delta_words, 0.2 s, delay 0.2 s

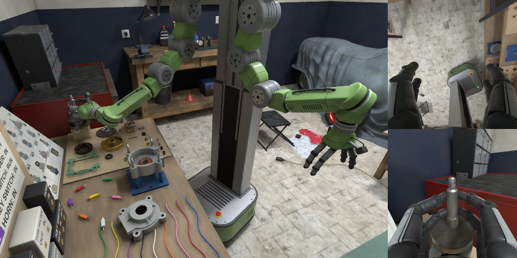R -582 460 972, -88 1 48, 48 -1 88, 13, tips 18 -14 146, 18 15 146, -18 15 146, -18 -15 145. L 468 518 594, 0 100 0, -98 0 -20, 126, tips 18 74 147, 18 -74 147, -18 -74 147, -18 74 147. Base. Camera 645, 0 52 85, 100 1 0

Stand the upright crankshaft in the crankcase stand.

R up 55 near 2 tipleft 1 close 13t500527485i500462476m500460475r500537477 L right 2 away 1 tipaway 0 B500500500
